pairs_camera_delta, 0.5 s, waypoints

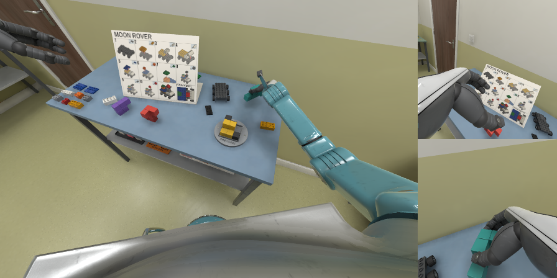R 237 -248 685, -40 -19 89, 85 -43 29, 50, tips 15 10 124, 21 75 125, 4 76 125. L -341 -199 316, 66 -7 75, 58 68 -45, 69, tips 15 -5 124, 21 -88 125, 4 -89 126. Base. Camera 527, 0 -55 -83

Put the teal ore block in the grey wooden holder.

R: position x=-42 y=+34 z=-51 rotation rx=+0.2 ry=-18.5 rz=-27.9 grip=-14 thumb thumb_x=+1 thumb_y=+19 thumb_z=-2 index index_x=+0 index_y=-13 index_z=-2 middle middle_x=+0 middle_y=-6 middle_z=-1 | L: position x=+0 y=+0 z=+0 grip=+1 thumb thumb_x=+0 thumb_y=+1 thumb_z=+0 index index_x=+0 index_y=+0 index_z=+0 middle middle_x=+0 middle_y=+0 middle_z=+0 | base forward=+0 left=+0 turn_left=+0.0
